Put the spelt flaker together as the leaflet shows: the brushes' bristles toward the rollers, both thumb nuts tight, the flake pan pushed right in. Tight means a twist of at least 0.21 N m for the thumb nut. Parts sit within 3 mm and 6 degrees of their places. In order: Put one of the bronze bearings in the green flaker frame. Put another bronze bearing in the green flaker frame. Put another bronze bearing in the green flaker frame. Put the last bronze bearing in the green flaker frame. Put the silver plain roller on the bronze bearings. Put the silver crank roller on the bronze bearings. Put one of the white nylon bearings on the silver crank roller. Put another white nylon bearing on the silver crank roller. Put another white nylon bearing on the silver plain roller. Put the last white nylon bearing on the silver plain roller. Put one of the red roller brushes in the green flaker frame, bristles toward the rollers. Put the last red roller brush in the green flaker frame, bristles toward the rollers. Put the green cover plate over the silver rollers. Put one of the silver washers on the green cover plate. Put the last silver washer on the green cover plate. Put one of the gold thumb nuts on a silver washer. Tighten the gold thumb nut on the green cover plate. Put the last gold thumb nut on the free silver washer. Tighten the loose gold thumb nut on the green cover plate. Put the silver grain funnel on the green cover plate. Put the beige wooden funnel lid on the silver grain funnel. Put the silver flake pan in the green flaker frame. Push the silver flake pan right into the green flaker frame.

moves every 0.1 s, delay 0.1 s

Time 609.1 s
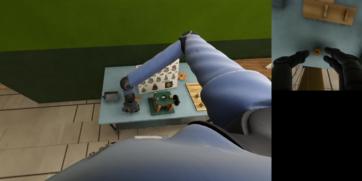C557 R489711337501600500599499516045t500466676i515533678m485533678e574579384

Rt500504500i500496500m500496500
R499501498t500502500i500499500m500498500
R499503497t500502500i500498500m500497500
R498504497t500502500i500499500m500498500
R498504498t500505499i500496499m500496499
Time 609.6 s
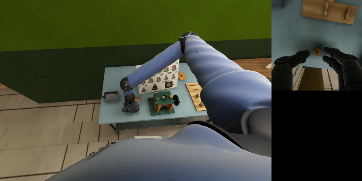C557 R489712336501600500599499516040t500468676i515531678m485530678e574580384

R498505499t500501500i500499500m500499500
R499505499t500504499i500497499m500497499
R499504498t500499501i500500501m500501501
R499503498
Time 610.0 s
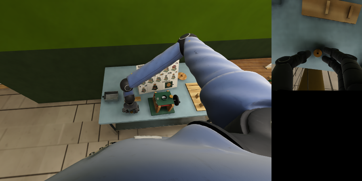C557 R489715336501600500599499516034t500472676i515528677m485527678e573582383

R499503499
R499502499t500499500
hold
hold
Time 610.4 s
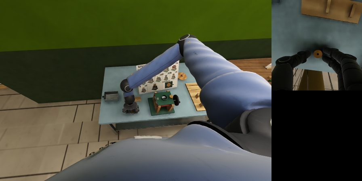C557 R488716336501600500599499516036t500470677i515529678m485529679e573583383

hold
Rt500505500i500494500m500494500
Rm500494499
Rt500505500m500493499
Rt500505500i500494500m500494500
Rt500505500i500494500m500495500
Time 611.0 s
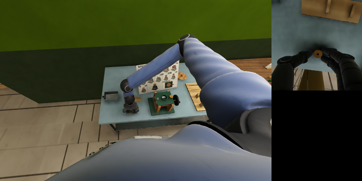C557 R488716336500600500599499516027t500474677i515523678m485523678e573583383

Rt500505500i500494500m500495500
Rt500502500i500499500m500494500
Rt500502499i500498499m500498499
Rt500505498i500495498m500497498
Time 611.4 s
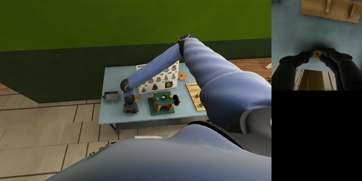C557 R488716336501600500599499516019t500478677i515520679m485519679e573583383

Rt500507497i500494498m500496498
hold
hold
hold
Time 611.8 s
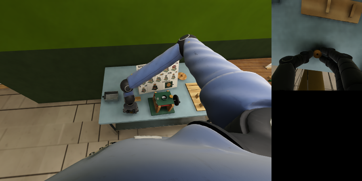C557 R488716336501600500599499516018t500479676i515519678m485519678e573583383

hold
R499496499
R499493499
R499489499500501500500
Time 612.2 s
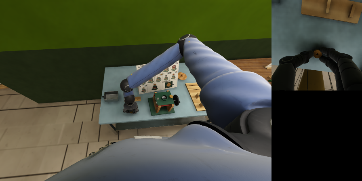C557 R488715336500600500599499516018t500479676i515519678m485519678e573583383

R500487499t500507498i500494498m500495498
R500483499500501500500
R500480499500501500500m500494498e503484503
R500477499499502500500
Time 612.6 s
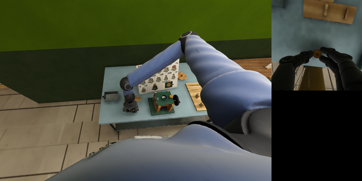C557 R488709336500600500599500515017t500479676i515519678m485519678e574580384

R500475500
R504472501500501500500
R508470501
R512469502i500493498
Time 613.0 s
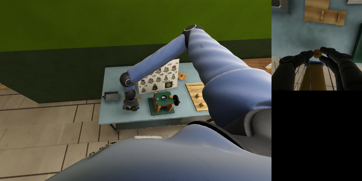C557 R490699337499600500599501513017t500479676i515519678m485519678e576572385

R513470503t500508497m500494498
R513470503i500492497
R513471503e518474499
R513471504
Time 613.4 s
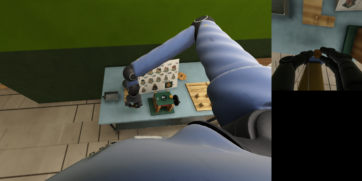C557 R496686338499600500599501513017t500479676i515519678m485519678e583563385

R513471503
R515471503
R516474504
R520480505
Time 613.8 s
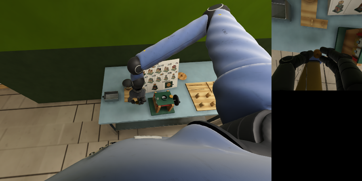C557 R503673340499600500599501513017t500479676i515519678m485519678e592551384

R525487506
R528491506e539490487
R529492506
R528492506
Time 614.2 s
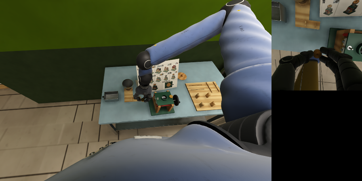C557 R514669343499600500599501513017t500479676i515519678m485519678e605546379

R527493505
R525493506500500499500
R523493506
R522493505
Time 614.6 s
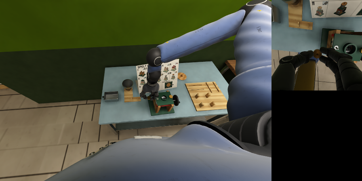C557 R525667346500600500599500513017t500479676i515519678m485519678e620544372

R521494504e529494482
R520497504e528496482
R517499504e526499483
R515500503e524502484
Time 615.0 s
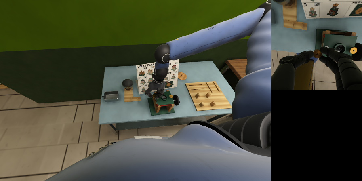C557 R535664349500600500599500513017t500479676i515519678m485519678e632540365

R514502503e521502486
R512503502
R511503502
R509504501
